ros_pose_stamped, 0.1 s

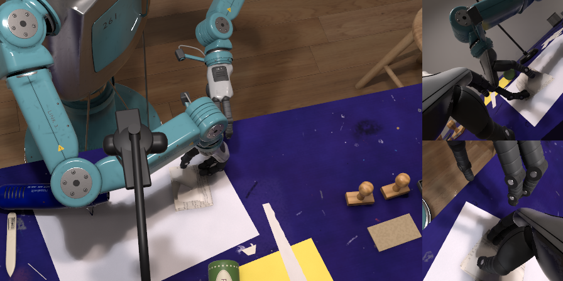R 442 -151 777, -38 -36 -85, 67 53 -52, 35, tips 15 22 124, 21 72 126, 4 71 125. L 446 -45 814, 37 -44 -82, -52 63 -58, 79, tips 15 0 124, 21 -94 126, 4 -93 125. Camera 720 -727 2065, -19 45 -88, 87 50 7
right_pose: {position: {x: 0.4423, y: -0.1508, z: 0.7774}, orientation: {x: -0.413, y: -0.869, z: 0.253, w: 0.101}}
right_gripper: {position: 0.0349}
right_thumb: {thumb_x: 0.0153, thumb_y: 0.0216, thumb_z: 0.1240}
right_index: {index_x: 0.0208, index_y: 0.0716, index_z: 0.1256}
right_middle: {middle_x: 0.0041, middle_y: 0.0713, middle_z: 0.1254}
left_pose: {position: {x: 0.4461, y: -0.0449, z: 0.8138}, orientation: {x: -0.325, y: 0.896, z: -0.284, w: 0.102}}
left_gripper: {position: 0.0786}
left_thumb: {thumb_x: 0.0151, thumb_y: 0.0000, thumb_z: 0.1243}
left_index: {index_x: 0.0211, index_y: -0.0936, index_z: 0.1258}
left_middle: {middle_x: 0.0040, middle_y: -0.0935, middle_z: 0.1254}

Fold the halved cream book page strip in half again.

right_pose: {position: {x: 0.4418, y: -0.1513, z: 0.7764}, orientation: {x: -0.413, y: -0.869, z: 0.254, w: 0.101}}
right_gripper: {position: 0.0361}
right_thumb: {thumb_x: 0.0152, thumb_y: 0.0205, thumb_z: 0.1245}
right_index: {index_x: 0.0208, index_y: 0.0724, index_z: 0.1257}
right_middle: {middle_x: 0.0041, middle_y: 0.0733, middle_z: 0.1252}
left_pose: {position: {x: 0.4462, y: -0.0451, z: 0.8137}, orientation: {x: -0.325, y: 0.896, z: -0.284, w: 0.102}}
left_gripper: {position: 0.0787}
left_thumb: {thumb_x: 0.0150, thumb_y: 0.0000, thumb_z: 0.1243}
left_index: {index_x: 0.0211, index_y: -0.0937, index_z: 0.1258}
left_middle: {middle_x: 0.0041, middle_y: -0.0929, middle_z: 0.1254}
